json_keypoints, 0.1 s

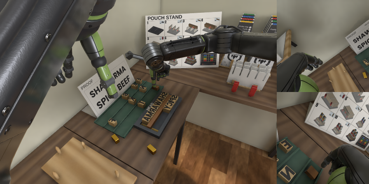R 514 -295 62, 1 -1 -100, 15 -99 1, 24, tips 15 20 124, 15 74 126, 7 43 74, -10 40 66, -21 39 59. L 448 116 352, 0 0 -100, -100 0 0, 96, tips 15 12 123, 21 -106 124, 4 -106 125, -13 -107 122, -28 -104 102. Base. Camera 240 256 514, 44 -63 -64, -85 -52 -7
{"right": {"points": [512.0, -293.9, 182.3, 510.3, -272.8, 62.1, 516.9, -316.4, 62.5], "thumb": [15.5, 19.8, 124.2], "index": [15.2, 74.4, 125.6], "middle": [6.6, 43.4, 73.7], "ring": [-9.8, 40.0, 65.7], "little": [-21.4, 39.3, 59.1]}, "left": {"points": [448.3, 115.7, 472.4, 390.1, 115.8, 352.5, 506.1, 115.9, 352.3], "thumb": [15.0, 12.0, 123.1], "index": [21.1, -105.7, 124.2], "middle": [4.0, -106.2, 125.3], "ring": [-12.6, -106.9, 121.5], "little": [-28.2, -104.4, 102.2]}, "base": [0.0, 0.0, 0.000]}

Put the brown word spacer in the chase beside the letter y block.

{"right": {"points": [520.8, -302.6, 179.0, 521.3, -281.0, 58.9, 521.0, -325.4, 59.1], "thumb": [15.4, 19.9, 124.2], "index": [15.1, 74.6, 125.6], "middle": [6.6, 43.2, 73.4], "ring": [-9.8, 39.9, 65.7], "little": [-21.2, 39.2, 58.6]}, "left": {"points": [448.5, 115.9, 472.1, 390.2, 115.9, 352.2, 506.2, 116.0, 351.9]}, "base": [0.0, -0.1, 0.000]}
